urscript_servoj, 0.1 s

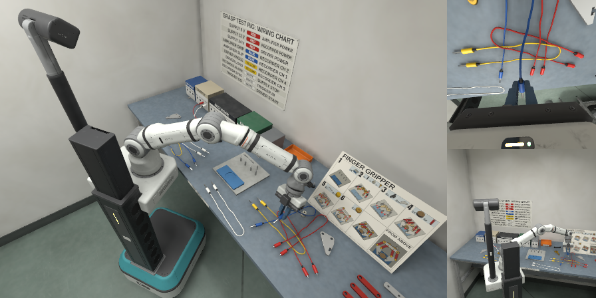R joints 86 58 55 -17 75 129, 42 -692 128, -30 10 -95, -48 -87 6, 13. Torso joints 519. Base. Camera -568 -684 1015, 67 29 -68, 40 -92 1
servoj([1.5034, 1.0157, 0.9520, -0.3045, 1.3117, 2.2505])
rq_move(226)
set_torso([0.519])
set_base([0.000, 0.000, 0.0000])

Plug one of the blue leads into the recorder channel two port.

servoj([1.4594, 0.9739, 0.9154, -0.3621, 1.2141, 2.1292])
rq_move(254)
set_base([0.000, 0.000, -0.0001])
